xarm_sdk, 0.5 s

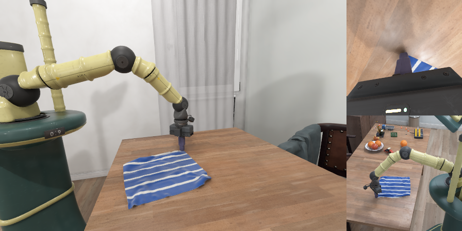R 448 472 14, 0 0 -100, 100 8 0, 0. Camera 847 -144 339, -57 80 -21, 82 57 -5
arm.set_servo_cartesian([448.1, 472.4, 13.6, -179.8, 0.3, 94.8])
arm.set_gripper_position(0)

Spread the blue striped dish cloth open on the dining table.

arm.set_servo_cartesian([443.5, 493.4, 11.3, -179.9, 0.0, 80.3])
arm.set_gripper_position(3)
